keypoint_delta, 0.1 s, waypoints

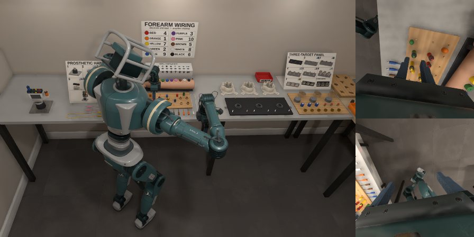R 213 1098 1043, 0 100 0, 15 0 -99, 110. L -93 1213 1438, -1 100 0, -4 0 100, 29. Base. Camera 2120, 4 71 71, 100 -6 0

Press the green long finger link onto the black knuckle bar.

R500500499 L501521500502500501501500501 B500500500
